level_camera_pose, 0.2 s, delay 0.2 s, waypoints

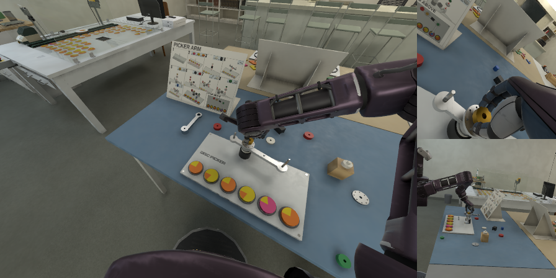R 150 400 324, -1 100 0, 65 1 76, 21, tips 12 21 105, 20 54 105, 5 56 105, -9 36 47, -18 35 43. Base. Camera 512, 0 78 63, 100 0 0
R537600331499600500565501576021t500500500i500500500m500500500r500500500l500500500 B500500500

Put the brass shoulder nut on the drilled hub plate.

R538600331500600500600500499007t503513497i499494498m500492497l501500500 B499500500
